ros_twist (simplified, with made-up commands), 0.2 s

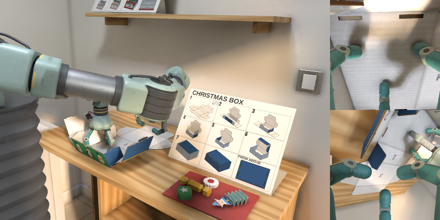R 582 -165 148, 1 54 -84, -3 84 54, 39, tips 0 -29 132, 23 13 132, -23 14 132. L 512 36 16, 0 0 -100, 87 49 0, 81, tips 0 54 146, 40 -23 145, -38 -23 145. Base. Camera -151 -862 540, 73 61 -31, 65 -76 3

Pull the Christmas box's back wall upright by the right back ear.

right_twist: {linear: {x: 0.151, y: 0.111, z: -0.052}, angular: {x: -0.94, y: -0.15, z: -0.06}}
right_gripper: {position: 0.042}
right_thumb: {thumb_x: 0.000, thumb_y: 0.000, thumb_z: 0.000}
right_index: {index_x: 0.010, index_y: 0.005, index_z: 0.006}
right_middle: {middle_x: -0.007, middle_y: 0.006, middle_z: 0.005}
left_twist: {linear: {x: 0.000, y: 0.000, z: 0.000}, angular: {x: 0.00, y: 0.00, z: 0.00}}
left_gripper: {position: 0.092}
left_thumb: {thumb_x: 0.000, thumb_y: 0.000, thumb_z: 0.000}
left_index: {index_x: 0.000, index_y: 0.000, index_z: 0.000}
left_middle: {middle_x: 0.000, middle_y: 0.000, middle_z: 0.000}
cmd_vel: {linear: {x: 0.000, y: 0.000}, angular: {z: 0.00}}
